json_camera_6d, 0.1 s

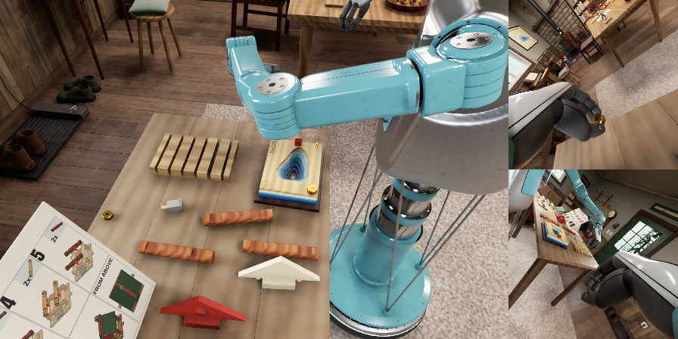R 329 -491 1233, -28 80 53, -76 16 -63, 12, tips 16 33 125, 21 60 126, 4 60 125. L -28 -219 1053, -1 70 72, 11 71 -69, 16, tips 15 -31 124, 24 -62 125, 6 -62 125. Base. Camera 748, 1 -69 -72
{"right": {"position": [0.329, -0.491, 1.233], "rotation": [0.594, 0.578, -0.559, -0.755, 0.163, -0.635], "gripper": 0.012, "thumb": [0.016, 0.033, 0.125], "index": [0.021, 0.060, 0.126], "middle": [0.004, 0.060, 0.125]}, "left": {"position": [-0.028, -0.219, 1.053], "rotation": [0.994, -0.073, 0.082, 0.109, 0.713, -0.693], "gripper": 0.016, "thumb": [0.015, -0.031, 0.124], "index": [0.024, -0.062, 0.125], "middle": [0.006, -0.062, 0.125]}, "base": [0.000, 0.000, 0.000]}

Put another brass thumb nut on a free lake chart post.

{"right": {"position": [0.329, -0.491, 1.233], "rotation": [0.594, 0.578, -0.559, -0.755, 0.162, -0.635], "gripper": 0.011, "thumb": [0.016, 0.034, 0.124], "index": [0.021, 0.061, 0.126], "middle": [0.004, 0.060, 0.126]}, "left": {"position": [-0.028, -0.220, 1.053], "rotation": [0.994, -0.073, 0.082, 0.109, 0.713, -0.693], "gripper": 0.001, "thumb": [0.017, -0.048, 0.119], "index": [0.022, -0.054, 0.123], "middle": [0.006, -0.055, 0.122]}, "base": [0.000, 0.000, 0.000]}
